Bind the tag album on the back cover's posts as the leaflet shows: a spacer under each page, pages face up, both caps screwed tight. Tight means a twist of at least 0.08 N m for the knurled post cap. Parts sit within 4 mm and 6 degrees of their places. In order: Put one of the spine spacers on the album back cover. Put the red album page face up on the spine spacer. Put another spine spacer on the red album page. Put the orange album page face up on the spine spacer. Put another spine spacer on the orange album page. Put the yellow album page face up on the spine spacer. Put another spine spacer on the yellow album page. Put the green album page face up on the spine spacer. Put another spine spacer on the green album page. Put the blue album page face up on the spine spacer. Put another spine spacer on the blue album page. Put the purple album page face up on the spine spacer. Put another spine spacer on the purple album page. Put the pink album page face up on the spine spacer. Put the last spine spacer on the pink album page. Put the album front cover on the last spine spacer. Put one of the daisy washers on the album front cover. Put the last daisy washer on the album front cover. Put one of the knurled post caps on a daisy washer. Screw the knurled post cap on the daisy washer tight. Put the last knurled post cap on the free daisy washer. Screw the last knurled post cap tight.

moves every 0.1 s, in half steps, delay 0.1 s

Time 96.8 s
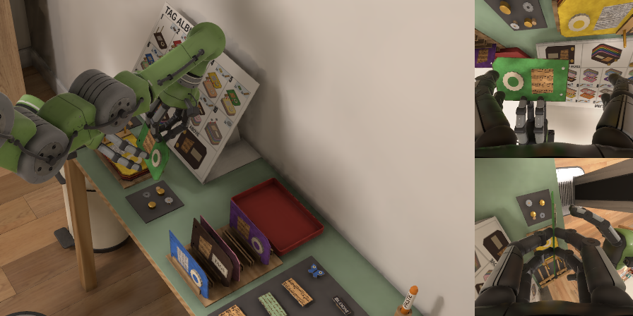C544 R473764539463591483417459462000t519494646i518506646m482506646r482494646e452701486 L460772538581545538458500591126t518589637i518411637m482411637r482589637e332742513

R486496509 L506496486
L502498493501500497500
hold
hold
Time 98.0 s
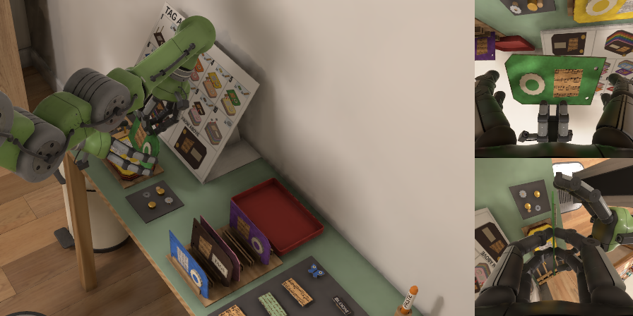C544 R471763540463591484417459463000t519494646i518506646m482506646r482493646e452702486 L468774539584537539458500591126t518589637i518411637m482411637r482589637e337745513

L516504505
hold
hold
hold
Lt500495504i500506504m500505504r500495504
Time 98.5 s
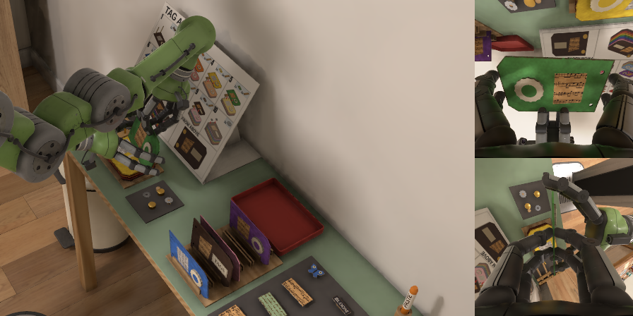C544 R471763540463591484417459463000t519494646i518506646m482506646r482493646e452702486 L469775539584537539458500591126t518589637i518411637m482411637r482589637e339745513

L499500498t500489507i500512507m500511507r500490507
Lt500488508i500512508m500512508r500489508
Lt500499500i500502501m500502501r500498501
Lt500498500i500506502m500506502r500494502
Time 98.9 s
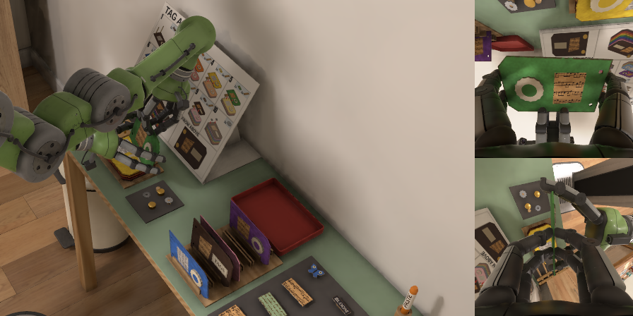C544 R471763540463591484417459463000t519494646i518506646m482506645r482493646e452702486 L469775539584537539458500591126t518583642i518416641m482416641r482584641e339745513

Li500508503m500508503r500493502
Lt500496502
Li500506503m500506503
hold
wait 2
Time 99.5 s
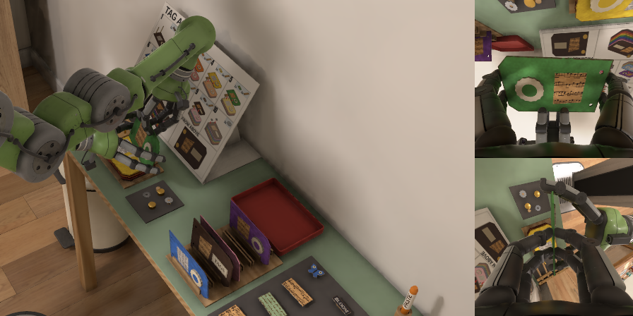C544 R471763540463591484417459463000t518494646i518506646m482506645r482493646e452702486 L469775539584537539458500591126t518583641i518417641m482417641r482583641e339745513

hold
L499500496
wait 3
Rt500506497i500491496m500491495r500509496
Rt500499500i500499500m500499500r500501500
Ri500501500m500501500r500499500
Rt500499500i500501500m500501500r500499500
Rt500498499i500502499m500502499r500498499
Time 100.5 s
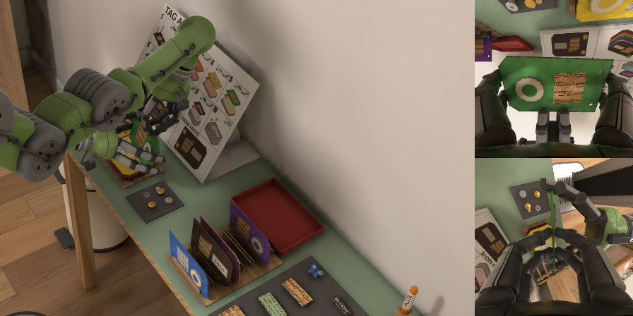C544 R471763540463591484417459463001t519492646i518508646m482508646r482491646e452702486 L469775539584537539458500591126t518583641i518418641m482417641r482583641e339745513

Rt500498500
hold
Ri500501500m500501500r500499500
R502494499t500499500i500501501m500502501r500499501
R504482501t500499500i500502501r500499501
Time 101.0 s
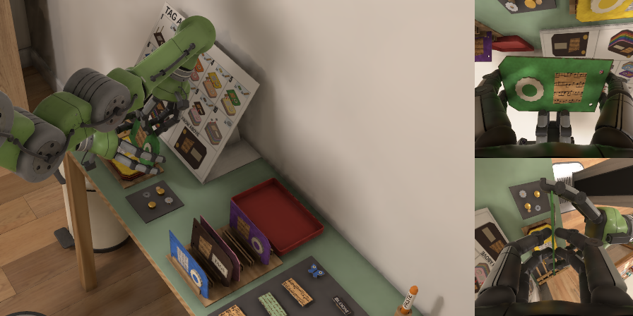C544 R471763540463591483417459463004t518490646i518509645m482509645r482490645e452701487 L469775539584537539458500591126t518583641i518418641m482417641r482583641e339745513

R510476493m500502501r500499501
R518476477501498497500
R522486457504496492500t500499500r500499500 L498500501499498503500
R524500436505494490500i500501500 L495502506495498510500
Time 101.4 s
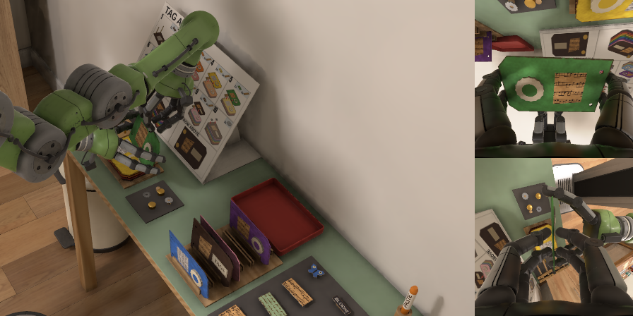C544 R475759538465592484416461461006t518489646i518511646m482511646r482489646e452699483 L469775539584537539458500591126t518583641i518418641m482417641r482583641e339745513

R524512417505492490500m500501500 L491504511491496518500
R525516408507492487500e478520429 L486508515487494525500t500496502i500505502m500505502e510502497
R529516405507492487500 L485510517482494531500e529506491
R529518405507492487500 L487510519481496533500
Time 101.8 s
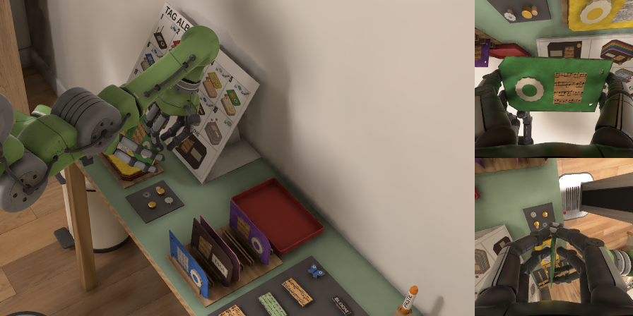C544 R482762518475596489415473454008t518488646i518512646m482512646r482488646e447705467 L466778543575555537454502589126t518583641i518418641m482417641r482583641e343746511

R529520405505492488500 L488510521481496533500
R529518405504492486500 L486508521481494533500
R529518405506492486500 L484510522481494533500
R529520405507492487500 L486510523481494533500
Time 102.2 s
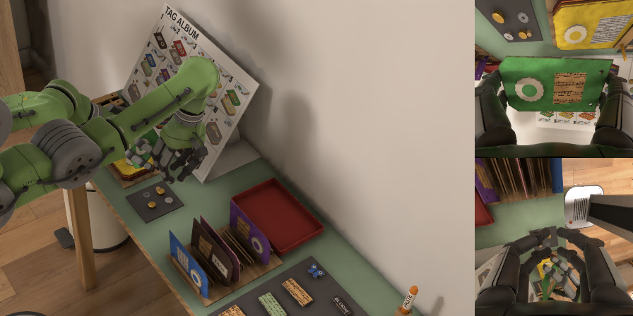C544 R489766497486599493416484448008t518488646i518512646m482512646r482488646e439711452 L463781548558576530451503587126t518583641i518418641m482417641r482583641e353746511

R527518407507492487500 L486512523481494533500
R528518409504492486500e468530453 L486512523481494533500
R524518417504492486500e468534460 L484512524481494533500
R519516433505492488500e471526467 L485512526483494533500
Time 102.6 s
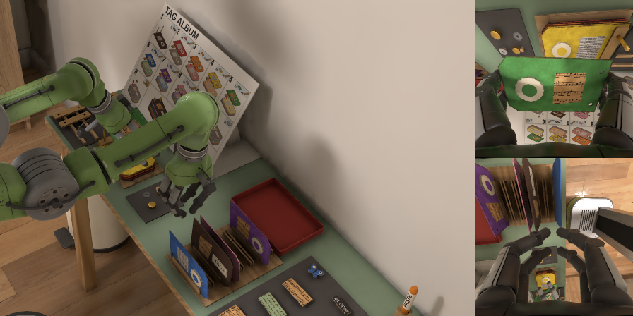C544 R495769480494600497418494444008t518488646i518512646m482512646r482488646e432717441 L460784552539590521447503585126t518583641i518418641m482417641r482583641e366746515

R513524450505494490500e476518476 L487512525483494533500e568490529
R510540459 L488512521481494533500
R506544473 L490510516481494533500
R502534487 L495504512483494533500
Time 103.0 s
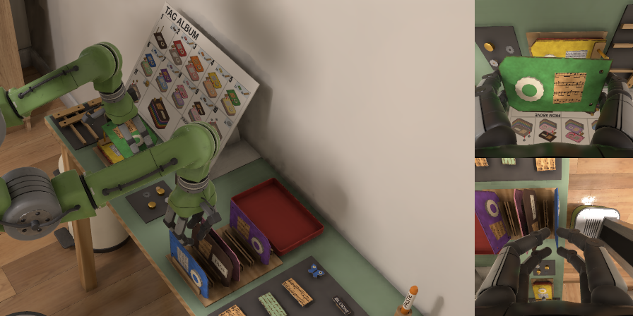C544 R499776470500600501419500441008t518488646i518512646m482512646r482488646e429721437 L456787556516598508443502582126t518583641i518418641m482417641r482583641e380743522

R499522496 L493508513488496527500
L488520516492498515500
L487528512
R496498499 L490530507
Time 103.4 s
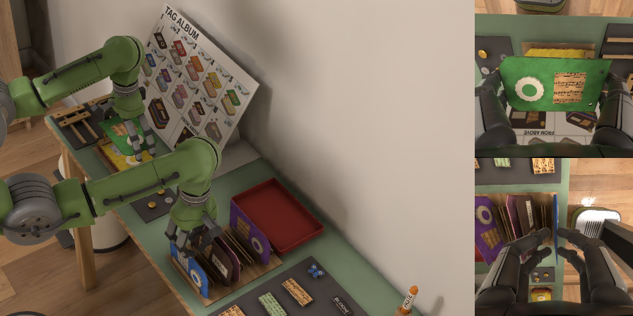C544 R499780469500600500419500441008t518488646i518512646m482512646r482488646e429722437 L454791559500600500441500581126t518583641i518418641m482417641r482583641e386741526

L495522504
hold
hold
L499500498
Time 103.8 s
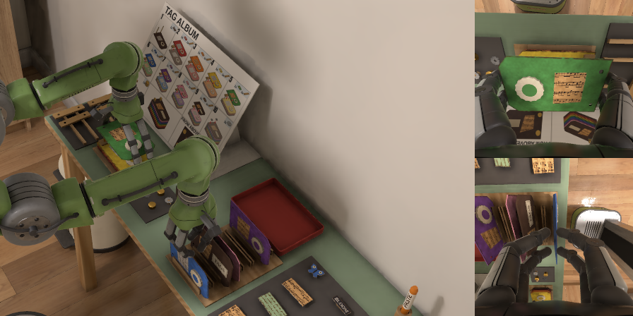C544 R499780469500600500419500441008t518488646i518512646m482512646r482488646e429722437 L454794560500600500441500581126t518583641i518418641m482417641r482583641e385741526

hold
L497500499
L496502499501498502500
L496506499501496504500
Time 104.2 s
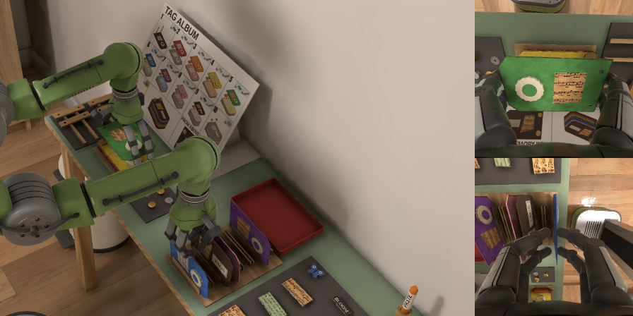C544 R499780469500600500419500441008t518488646i518512646m482512646r482488646e429722437 L454795560500600500441500581126t518583641i518418641m482417641r482583641e385741525

L497508499501498504500
L500508500
L498508501
L497508499
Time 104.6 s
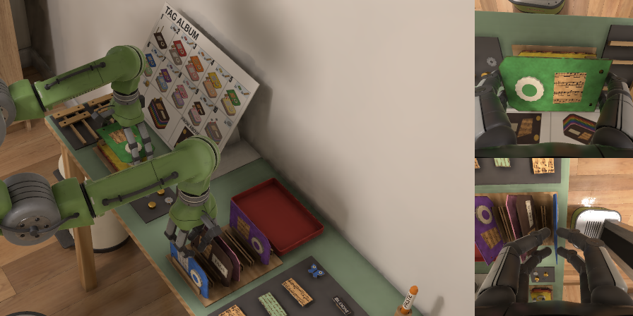C544 R499780469500600500419500441008t518488646i518512646m482512646r482488646e429722437 L454797560497600501440498580126t518583641i518418641m482417641r482583641e386741526

L497508499
L497508499
L497508499
L499506498
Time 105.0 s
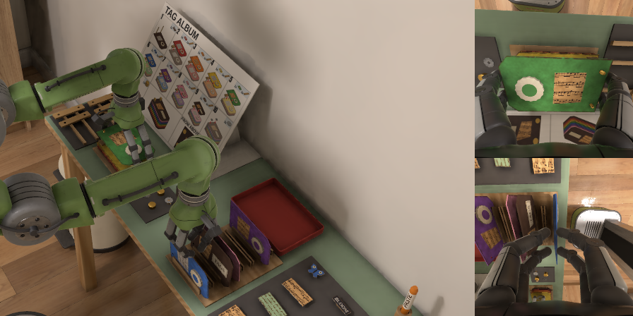C544 R499780469500600500419500441008t518488646i518512646m482512646r482488646e429722437 L453799560498600501440498580126t518583641i518418641m482417641r482583641e386742525

hold
L498502501498500501500
hold
hold
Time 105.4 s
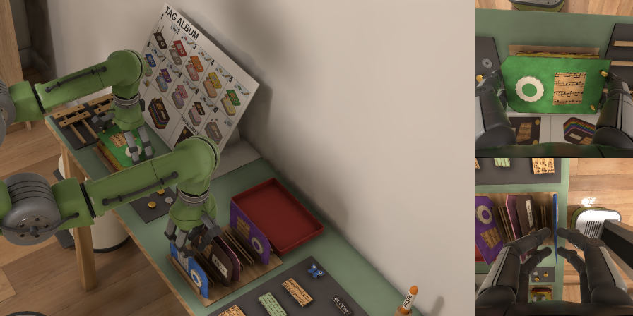C544 R499780469500600500419500441008t518488646i518512646m482512646r482488646e429722437 L453800560497600500440498580126t518583641i518418641m482417641r482583641e386742526

hold
hold
L498496501
hold
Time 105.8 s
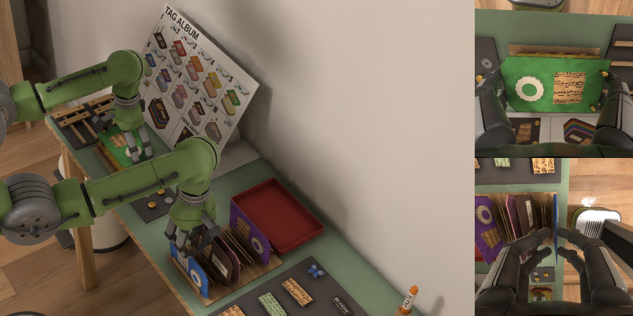C544 R499780469500600500419500441008t518488646i518512646m482512646r482488646e429722437 L453799560497600500440498580126t518583641i518418641m482417641r482583641e386741526

hold
hold
L498510501
L498522501
L497526499
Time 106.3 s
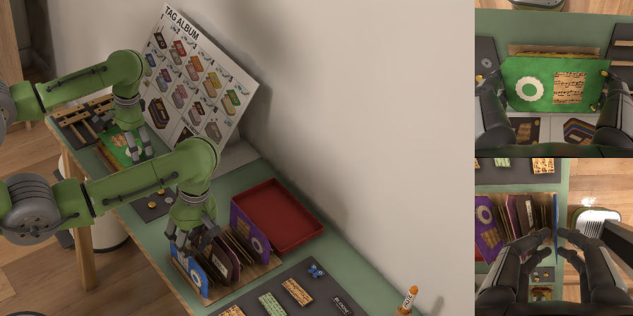C544 R499780469500600500419500441008t518488646i518512646m482512646r482488646e429722437 L454802560497600500440498580126t518583641i518418641m482417641r482583641e386742526

L497524499t500497501i500503501r500495502
L497514499t500499501i500501501m500502501r500498501
Lt500501500i500499500m500499500r500501500
Lt500502499i500499499m500498499r500502499
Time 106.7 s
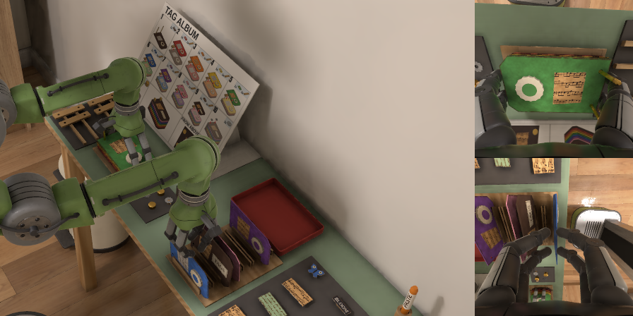C544 R499780469500600500419500441008t518488646i518512646m482512646r482488646e429722437 L453805560497600500440498580126t518584641i518416641m482416640r482584640e386742526

Lt500502498i500499498m500498498r500502498
Lt500502498i500498498m500498498r500502498
Lt500502498
Lt500503498i500497499r500502499
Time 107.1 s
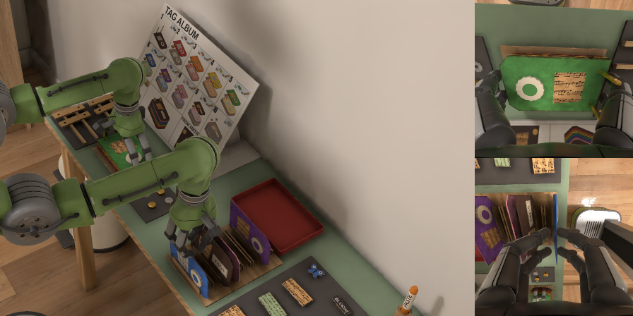C544 R499780469500600500419500441008t518488646i518512646m482512646r482488646e429722437 L453805560497600500440498580126t518586639i518415639m482414638r482586638e386742526

Li500497499m500498500
Lm500498499r500502499
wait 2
L500488500
L500472500
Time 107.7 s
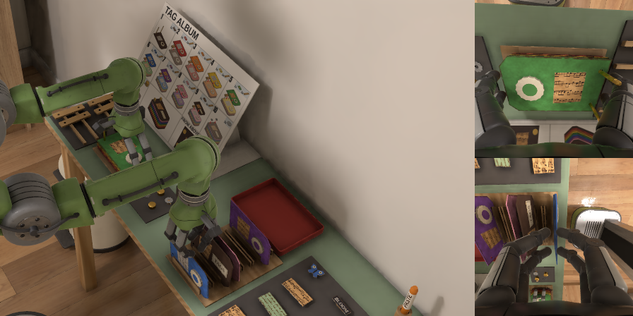C544 R499780469500600500419500441008t518488646i518512646m482512646r482488646e429722437 L454804560497600500440498580126t518588637i518412638m482412637r482588637e386742526

L497452499
L494438502t500497502i500503502m500502501r500498501
L482438516t500492506i500509506m500507506r500493506
L464452532t500488508i500512508m500511508r500489508
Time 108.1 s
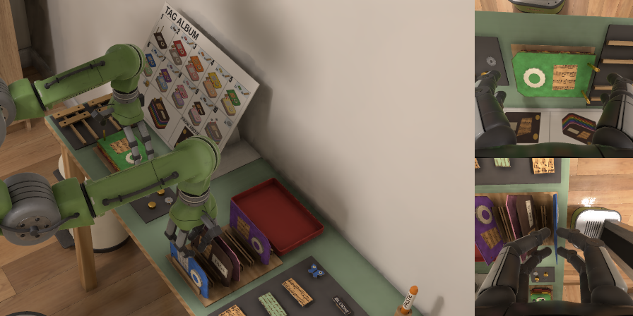C544 R499780469500600500419500441008t518488646i518512646m482512646r482488646e429722437 L451791563498600500440498580126t518583641i518416641m482415640r482585640e385741526

L454472546500500500500t500489507i500512507m500511507r500489507
L447490552t500490504i500513504m500514505r500486505
L445498553500500500500t500492502i500513502m500514503r500485503
L445500553499500498500t500494500i500511500r500489501
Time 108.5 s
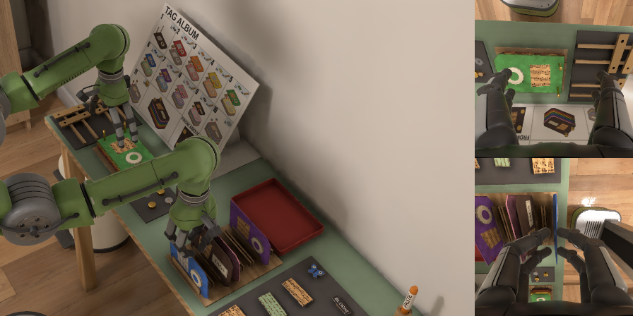C544 R499780469500600500419500441008t518488646i518512646m482512646r482488646e429722437 L440789574499600500440499580121t518570647i518433647m482431647r482568647e381741528

L445500553t500496500i500512500m500510500r500490500
L445500553t500496500i500511500m500512500r500489500
L445498553502502499500t500493500i500512500m500511500r500488500
L447500550t500490500i500512500m500512500r500488500
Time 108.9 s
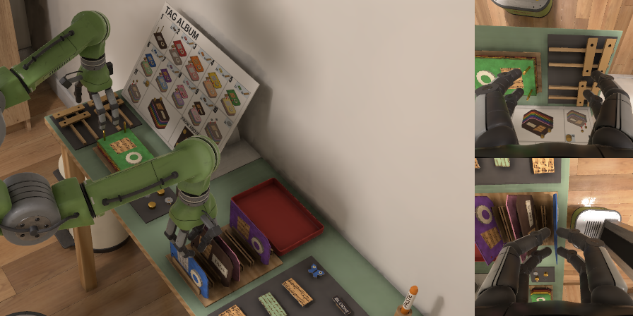C544 R499780469500600500419500441008t518488646i518512646m482512646r482488646e429722437 L429789584500600500441500581104t518565647i518445647m482443647r482557647e377741530

L451502545t500490500i500512500m500512500r500488500
L460506538502500499500t500491500i500512500m500511500r500488500
L468518531t500491500i500512500m500512500r500488500
L476528522t500491500i500512500m500512500r500488500
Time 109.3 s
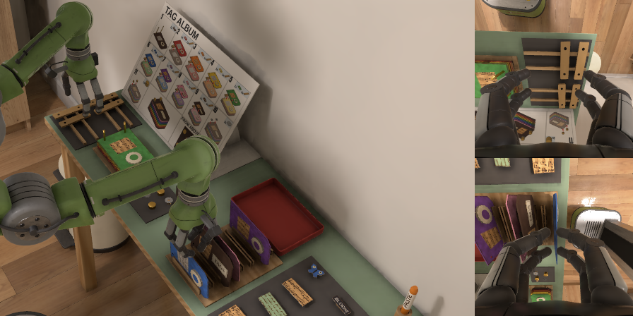C544 R499780469500600500419500441008t518488646i518512646m482512646r482488646e429722437 L420792593500600500441500581078t518553647i518459647m482456647r482543647e375742532

L483536514t500490500i500512500m500512500r500488500
L490538509t500490500i500512500m500512500r500488500
L495534504t500490500i500512500m500512500r500488500
L496526501t500489500i500511500m500512500r500488500
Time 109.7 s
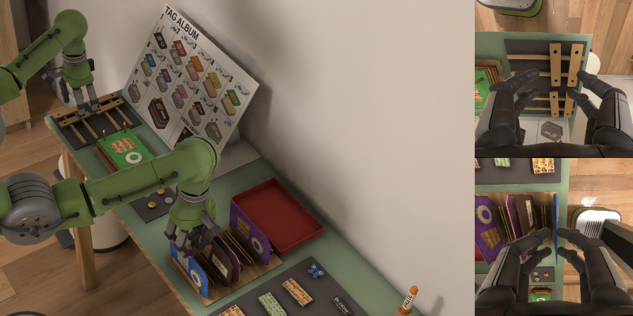C544 R499780469500600500419500441008t518488646i518512646m482512646r482488646e429722437 L418801596500600500441500581048t518539647i518474647m482472647r482527647e374743532

L497514499t500488500i500505500m500506500r500495500
Lt500488500i500504500m500506500r500495500
Lt500487500r500497500
Lt500497499i500506499m500506499r500494499
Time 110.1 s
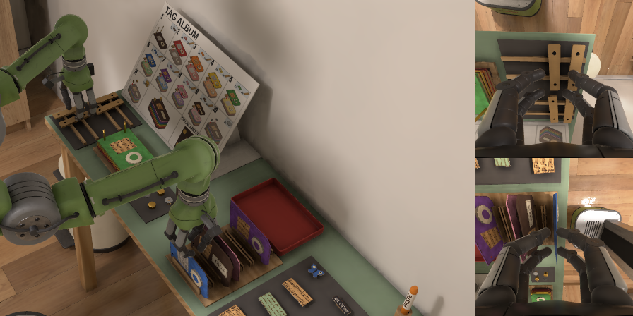C544 R499780469500600500419500441008t518488646i518512646m482512646r482488646e429722437 L418802596500600500441500581028t518524647i518480647m482479647r482521647e374743532

Lt500495498i500511497m500512497r500488497
Lt500495500i500501500m500502500r500498500
Lt500496500i500501500m500501500r500499500
Lt500494499i500504499m500504499r500496499
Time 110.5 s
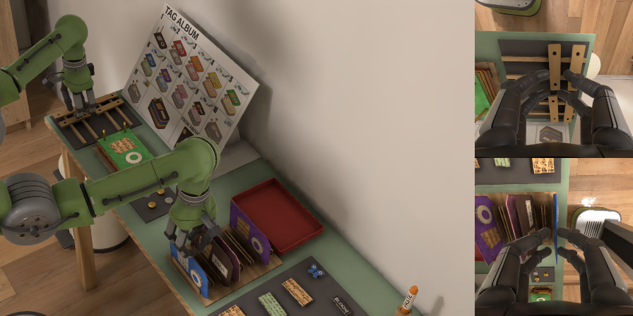C544 R499780469500600500419500441008t518488646i518512646m482512646r482488646e429722437 L418802596500600501441500581019t518520646i518484646m482484646r482516646e374743532

Lt500499500i500498501m500498501r500503501
Li500497501m500497501r500503501
Lt500501501
hold
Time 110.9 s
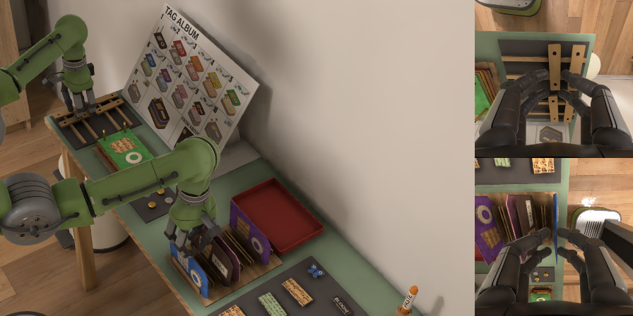C544 R499780469500600500419500441008t518488646i518512646m482512646r482488646e429722437 L418802596500600500441500581020t518519646i518483647m482482647r482518647e374743532

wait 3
L499500498
hold
hold
L499498498
hold
R497500499 L499500498t500502500i500497500m500498500r500503500
R495508497 L497506499500496500500
R492518496 L497512499498494501500m500498500r500502500
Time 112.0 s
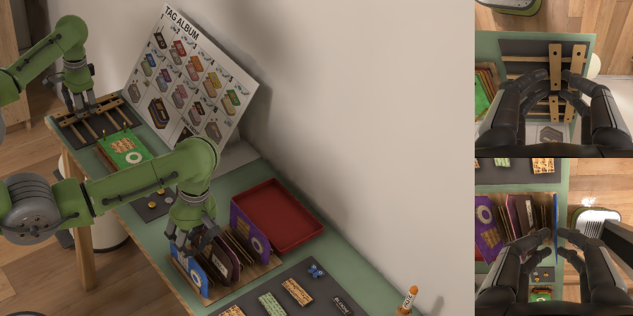C544 R499781469500600500419500441008t518488646i518512646m482512646r482488646e428723436 L418803596500600500440500580023t518520647i518480647m482481647r482520647e374743532

R492524496 L497514499498494501500
R495524497 L498514501500494500500
R495522497 L499514498
R497518499 L501512496
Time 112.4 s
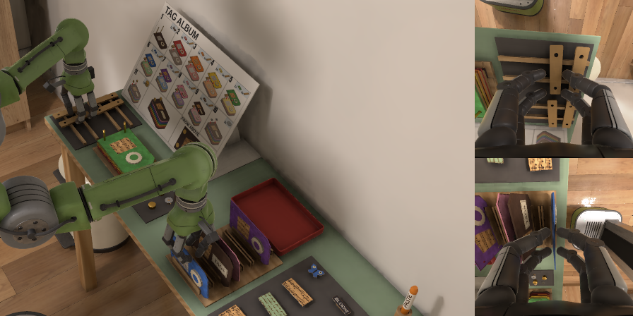C544 R497786468500600500420500441008t518488646i518512646m482512646r482488646e427725436 L418806596500600499437500578025t518520647i518479647m482480647r482520647e374744532

R499510498 L502508493
L502506493
L503504495
hold
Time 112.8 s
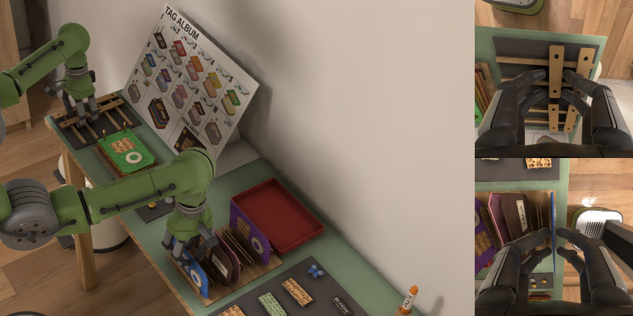C544 R498788468500600500419500441008t518488646i518512646m482512646r482488646e427725436 L418808595500600500437500578025t518520647i518479647m482480647r482520647e374744532

hold
Rt500502500i500498500m500498500r500502500 Lt500497500i500503500m500503500r500497500
Rt500504500i500496500m500496500r500504500 Lt500495500i500505500m500505500r500495500
Rr500504500 Lt500495500i500505500m500505500r500495500
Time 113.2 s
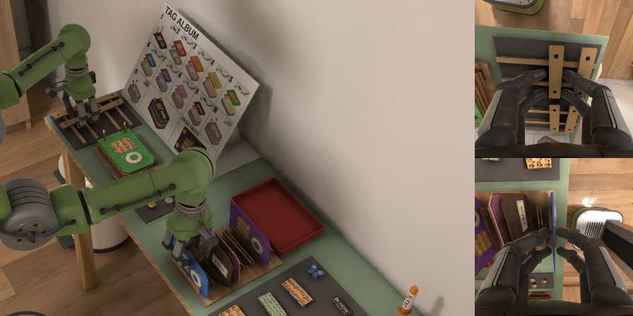C544 R498788468500600500419500441003t518491646i518510646m482510646r482490646e427725436 L418808595500600500437500578019t518517647i518482647m482483647r482517647e374744532

Rt500504500i500496500m500496500r500504500 Lt500495500i500505500m500505500r500495500
Rt500504500i500496500m500496500r500505500 Lt500497499i500505498m500505498r500495498
Rt500502500i500498500m500495500 Lt500492497i500512495m500512495r500488495
Rt500503498i500493497m500493497r500507497 Lt500488494i500519491m500519491r500481491
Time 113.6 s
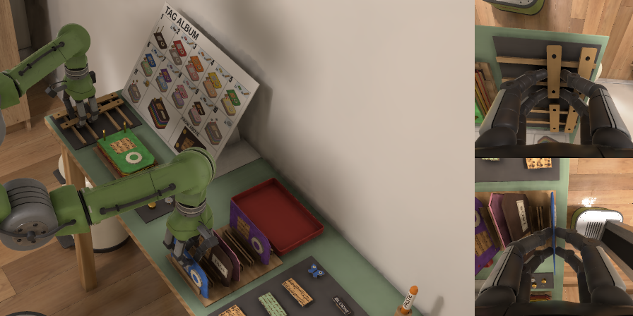C544 R498788468500600500419500441000t519493647i518508647m482508647r482493647e427725436 L418808595500600500437500578016t518516647i518484646m482484647r482516647e374744532

Rt500508495i500485492m500486492r500513492 Lt500487494i500519492m500519492
Rt500512493i500480489m500481489r500519489 Lr500481492
Ri500482490
Ri500483491m500483491r500518491
Rt500511495
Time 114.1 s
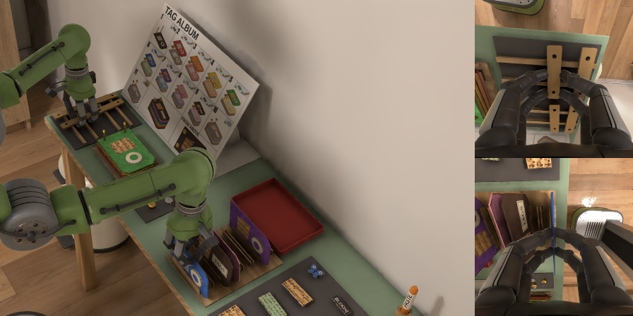C544 R498788468500600500419500441000t519494645i518506646m482506646r482494646e427725436 L418808595500600500437500578014t518515646i518484646m482485646r482515646e374744532

hold
R497498499 L497496499
R497486499 L497488499
R499472498 L499476498
R499450498 L499458498
R496430501 L499440498
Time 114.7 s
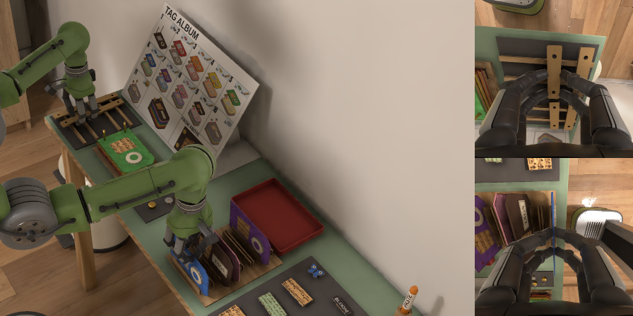C544 R498782468500600500419500441000t518494645i518506646m482506646r482494646e427723436 L418803595500600500437500578014t518515646i518484646m482485646r482515646e374743531

R492416509 L508424493e509494508
R483412520498500501500e507472508 L520422485e513494508
R466430544e501484510 L545442469500502500500
R452458566e498498513 L566468456498504501500e513490500
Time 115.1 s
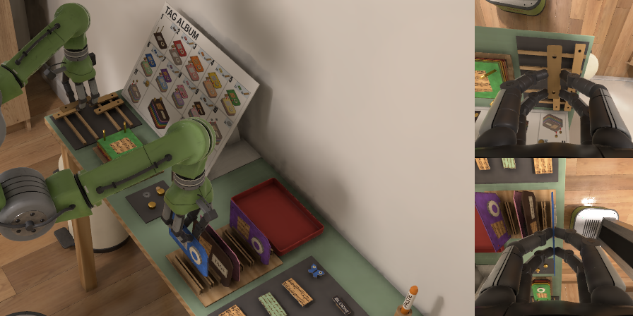C544 R494764474501600500419501441000t519494645i518506646m482506646r482494646e427718437 L424788591500600501437500578014t518515646i518484646m482485646r482515646e376741532

R450482568e496506514 L575488447498504501500e530496503
R454496561 L577496446498504501500e531498499
R465498547 L569496453
R477498528 L556500459499502498500
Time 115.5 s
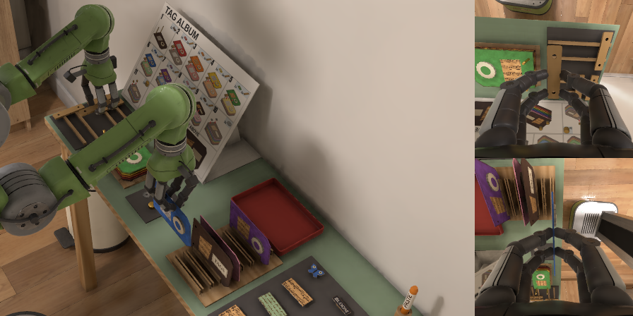C544 R484762487501600499419500441000t518494645i518506646m482506646r482494646e426719440 L440786580499600500440499580014t518515646i518484646m482485646r482515646e383740532

R487500512 L543506470499504498500
L528514476
L515518487
L505520494
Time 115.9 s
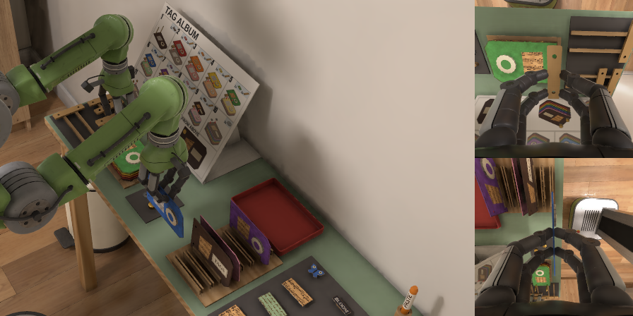C544 R483762489500600500419500441000t518494645i518506646m482506646r482494646e426719440 L448789575500600500441500581014t518515646i518484646m482485646r482515646e386740531

L499512498
hold
hold
hold
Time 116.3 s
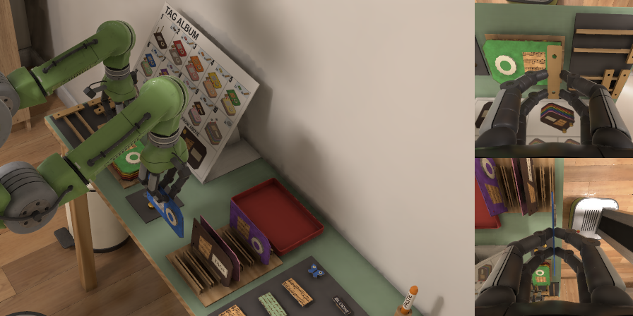C544 R483762489500600500419500441000t519494645i518506646m482506646r482494646e426719440 L448791575500600500441500581014t518515646i518484646m482485646r482515646e386740531

L498502501
L498506501
L498508501
L498508501
L497508499
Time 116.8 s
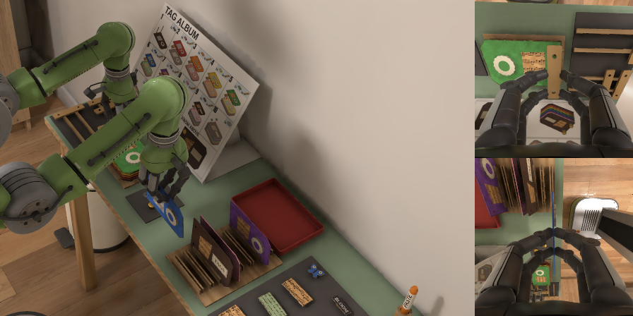C544 R483762489500600500419500441000t518494645i518506646m482506646r482494646e426719440 L448792576500600500441500581014t518515646i518484646m482485646r482515646e386741531

L497508499
L497508499
L499508498500500500500
L499508498
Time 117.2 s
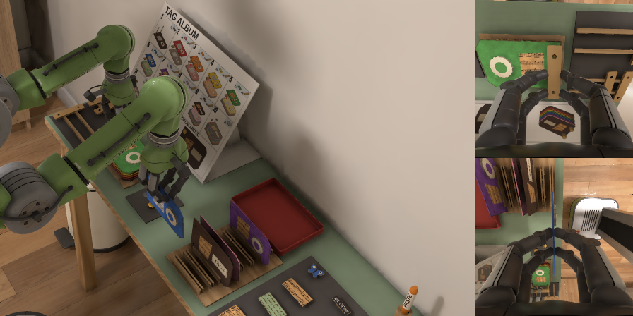C544 R483762489500600500419500441000t519494645i518506646m482506646r482494646e426719440 L447795576500600500441500581014t518515646i518484646m482485646r482515646e385741531

L497508499
L497506499
hold
L499500498
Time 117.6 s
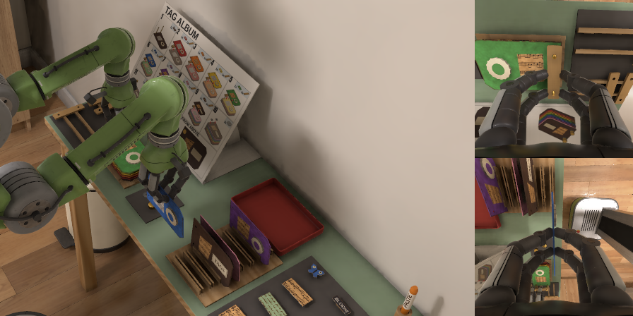C544 R483762489500600500419500441000t519494645i518506646m482506646r482494646e426719440 L447796576500600500441500581014t518515646i518484646m482485646r482515646e385741531

hold
hold
L497506499
L498512501
L498514501
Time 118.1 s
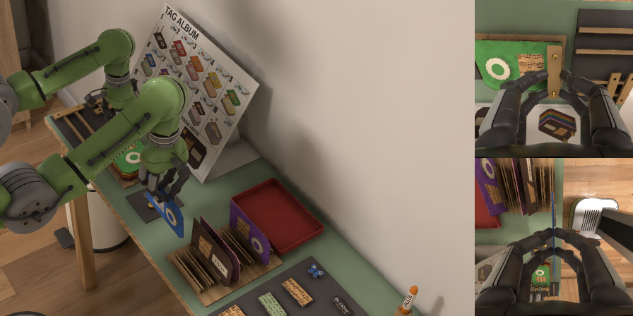C544 R483762489500600500419500441000t519494645i518506646m482506646r482494646e426719440 L447798576500600500441500581014t518515646i518484646m482485646r482515646e385741531

L499514498t500491496i500514495m500514495r500486495
Lt500497499i500505499m500505499r500495499
Lt500501500i500499500m500499500r500501500
L497500499t500501500i500499500m500499500r500501500
